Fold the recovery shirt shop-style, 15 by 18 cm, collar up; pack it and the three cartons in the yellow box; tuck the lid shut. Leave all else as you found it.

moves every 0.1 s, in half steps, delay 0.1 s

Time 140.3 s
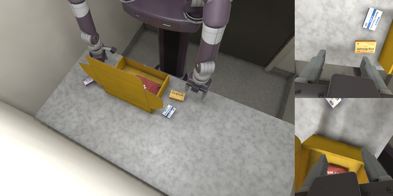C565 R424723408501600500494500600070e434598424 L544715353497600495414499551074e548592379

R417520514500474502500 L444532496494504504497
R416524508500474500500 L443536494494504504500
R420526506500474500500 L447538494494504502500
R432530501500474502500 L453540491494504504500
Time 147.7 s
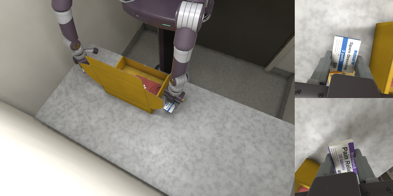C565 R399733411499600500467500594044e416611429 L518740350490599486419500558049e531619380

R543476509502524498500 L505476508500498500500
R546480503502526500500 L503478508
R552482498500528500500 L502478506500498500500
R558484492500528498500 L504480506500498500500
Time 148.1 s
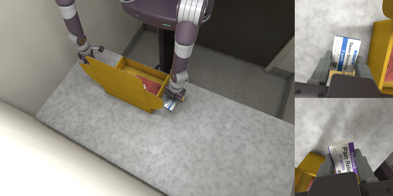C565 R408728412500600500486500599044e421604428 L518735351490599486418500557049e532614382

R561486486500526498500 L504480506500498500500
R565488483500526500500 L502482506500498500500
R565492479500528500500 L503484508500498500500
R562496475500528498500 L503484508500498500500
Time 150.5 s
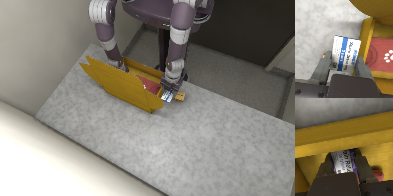C565 R448757396500600500547500588044e450630406 L514722357491599486414499551049e528600386

R500498502
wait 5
L500498504
hold
hold
R500500502500500500512
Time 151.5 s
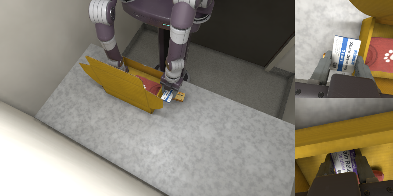C565 R448757396500600500547500588044e450630406 L514722357491599486414499551049e528600386

hold
R500498502
hold
R500496502
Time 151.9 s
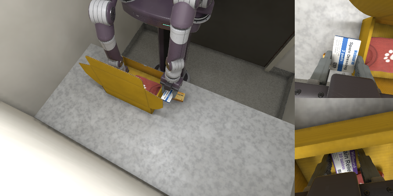C565 R448757396500600500547500588056e450630406 L514722357491599486414499551049e528600386

R500482502
R500464502
R498440502
R494418506500496500497
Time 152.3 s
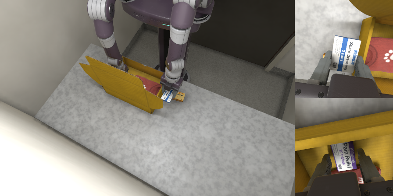C565 R448751396500600500547500588056e450627407 L514722357491599486414499551049e528600386

R487404513500486500507 L500498504498500500500
R477402520502478500507
R468416526502474500500
R462432529502472500497
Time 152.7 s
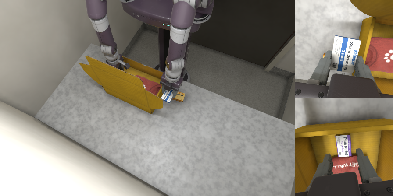C565 R444731399500600499536501593051e449608413 L514722357491598485414500551049e528600387

R460448529502468500500
R462458529502466500500
R462464529502466500500
R462468527502466500497
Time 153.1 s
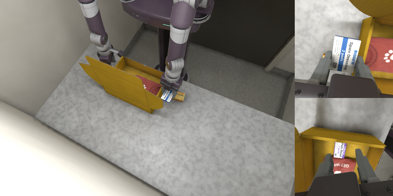C565 R435720405501600500513500599047e443596422 L514722357491598485414500551049e528600387

R462474529500466502500
R462480529500466502496
R462484529502468500500
R464490531502470500500
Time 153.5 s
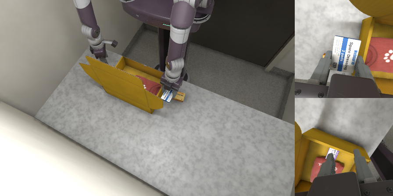C565 R427715410500600500487500599040e438591429 L514722357491598485414500551049e528600387

R472494524500476500500
R481496515500484502500
R493496509
hold
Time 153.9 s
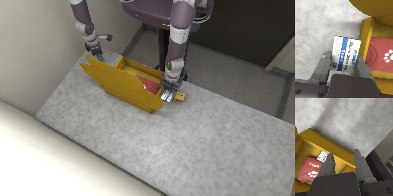C565 R421714415500600500471500596040e434590433 L514722357491598485414500551049e528600387

R502498502500500500500
hold
hold
R496498504500498500500 L498498502
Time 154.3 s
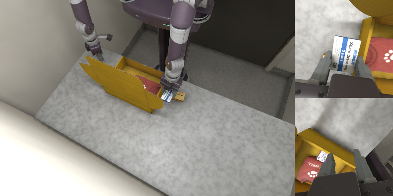C565 R422714415500600500471500596040e434590433 L514722357491598485414500551049e528600387

R492494507500494500503 L494498504
R489490511500486500500 L489496509
R483490519500480500497 L483496511
R476488524500474500500 L475496516
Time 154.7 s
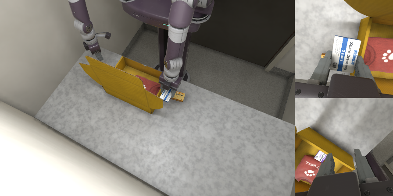C565 R419713416500600500464500593043e433589434 L512722358491598485414500551049e527599387

R470484528500470500497 L469496518502500500500
R468482530500468500500 L461494521
R470484528500466500497 L455496521
R470484526500466500500 L451496522502498502500
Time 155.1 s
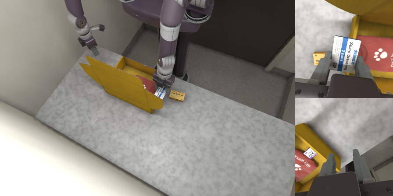C565 R413709422501600500443501582034e429587440 L504721362491599486414500550049e521598388

R472484524500466502500 L449496522
R476486524500466502500 L450496524
R477486522502466500497 L452496524
R477486520502466500500 L450498524
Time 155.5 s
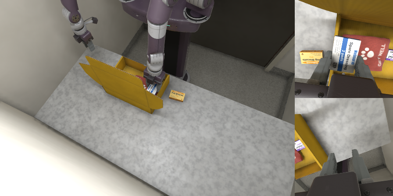C565 R407707427500600500423501564031e427585445 L493721367491599486413499550049e512597389

R481488517500468502500 L449498522502500502500
R487490513500474502500 L459498519
R493492509500480500500 L471498514
R494492506500484500500 L475498512
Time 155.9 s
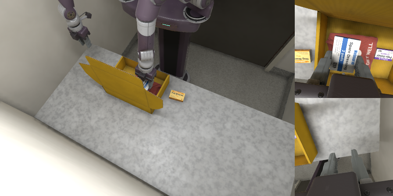C565 R402704430500600500411500546031e426584448 L483721372490599487413498550049e503597392

R496492504500482500503e498498502 L473498512e485504513
R494494504500476500500 L463498513e483508521
R492492507500470500497 L450496524
R490488507500468502500 L434494533502498502500
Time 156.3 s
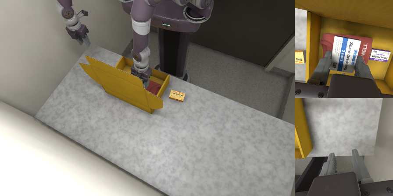C565 R401704431501600500406501533034e425583450 L479722373491599487413499550049e499599394

R490490507500466502500 L428504537
R490490507500466500500 L436508531500500500500
R490488505500466500500 L440510526
R492490505500466500500 L444512524498498500500
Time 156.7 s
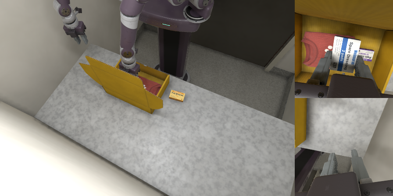C565 R398701432500600500400500504032e425582451 L462723380491599487413499549049e492601401

R492490505500466500503 L447512522
R492492505500466500500 L451514520
R494492504500466502497 L457518517
R494492502500466502500 L467520510
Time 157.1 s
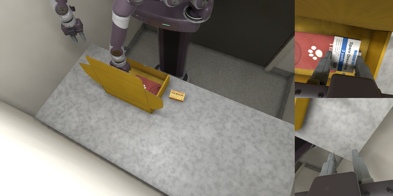C565 R395700433501600500402500478035e424582453 L450726385492599486412500548049e486607407

R496490500500468500500 L474520506498498502500
R496490500500468500500 L480530503
R494492500500466500500 L484540503
R494494500500466500500 L490550501
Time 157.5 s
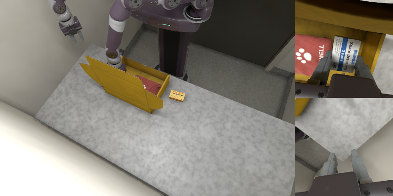C565 R394698433500600500411500454032e425581454 L444733386492599485412500547049e481615408

R494494498500466500503 L492558501
R496492498500466500500 L496560498
R496492498500466502497 L500556498
R496494496500468502500 L502546498
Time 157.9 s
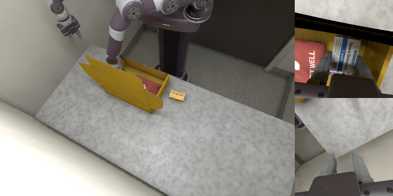C565 R392697433501600500427500432035e424581454 L442746386492599485412500547049e478626408

R498496494500468500500 L502536498
R498496494500472500500 L500528498
R498496496500478500500 L500522498
R500496498500484500500 L502514498
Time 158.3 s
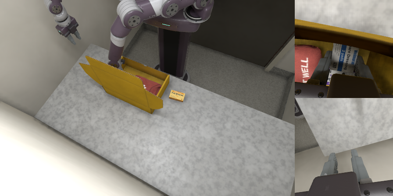C565 R390697431500600500444500417031e424582453 L441754385492599485412500547049e477635407

R502496500500490500503 L502506498
R502498500 L502502500
R502498500500500500497
hold
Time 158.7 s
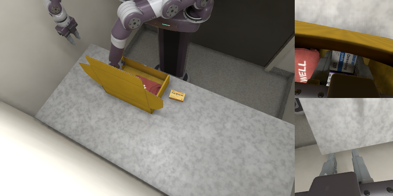C565 R390696431501600500450501414032e424582453 L441756385491599485412499547049e477638407

hold
R504498502
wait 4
L504498500
R506498500
hold
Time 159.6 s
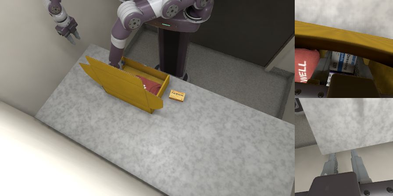C565 R390696431501600500449501414031e424582453 L441756385491598485412499547049e477638407

L504498502
hold
hold
L502498500500500498509
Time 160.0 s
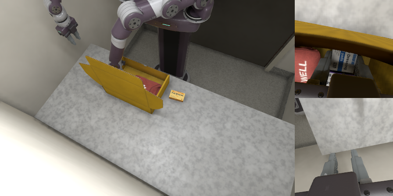C565 R391696431501600500449501414031e424582453 L442756385491598485412499547049e477638407

hold
hold
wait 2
L504494502
L504490502
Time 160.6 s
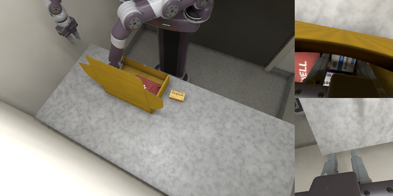C565 R391696431501600500449501414031e424582453 L442756385492599485412500547058e477638407

L504484502
L504478504
L504472506
L507466508
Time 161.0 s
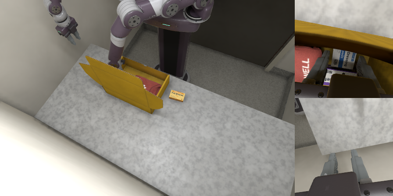C565 R391696431501600500449501414031e424582453 L442753385492599485412500547058e477635407

L509460507
L508454503500500502500
L504446498498502502500
L508440493496506502505
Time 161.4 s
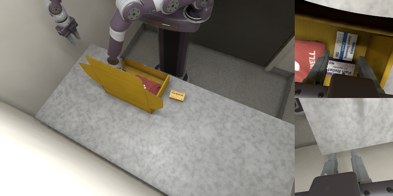C565 R391696431501600500449501414031e424582453 L443744386491598485412499548058e478626408

L520438497494510502500
L536442501494514500500
L551448506494518498500
L563460510494520494500
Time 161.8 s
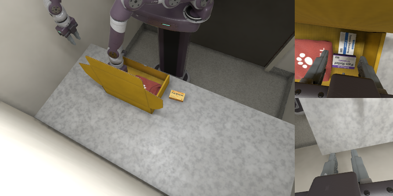C565 R390696431501600500449501414031e424582453 L446731385488598482416500554063e482613408

L573470511495520492500
L579480506495522488504
Re500502500 L584488494493524484500e519474489
L587492486491526485500e519480483
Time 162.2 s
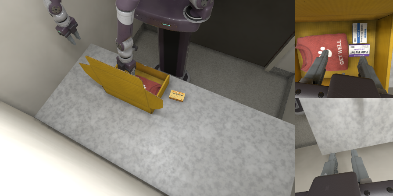C565 R391696431501600500449501414031e424582453 L460724386490597480426506567067e488602409

L589494484491528485500e521484480
L587496484491530487500
L579496484491532489500
L573498487493532490505
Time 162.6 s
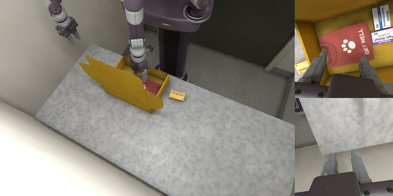C565 R391696431501600500449501414031e424582453 L476722383495597476440517579067e494598405

L568500491497530492500
L562502496500528494500
Re500502500 L556504498502524494500e522500466
L552504496504522494500
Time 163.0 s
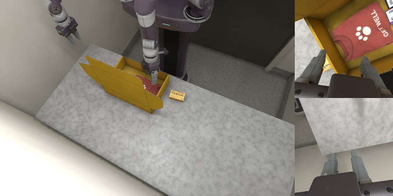C565 R391696431501600500449501414031e424582453 L493722380494596474465523591072e500597399

L552506492504522494500
L553504486504522494500
L555502478501522492500
L554500474501524492505
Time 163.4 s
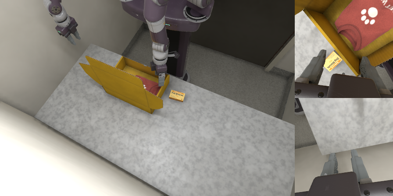C565 R390696431501600500449501414031e424582453 L504723378494597478482521596072e507598391

L554502474501526492500
L552506476501524492500
L549510480503524492500
L545512487505522492500
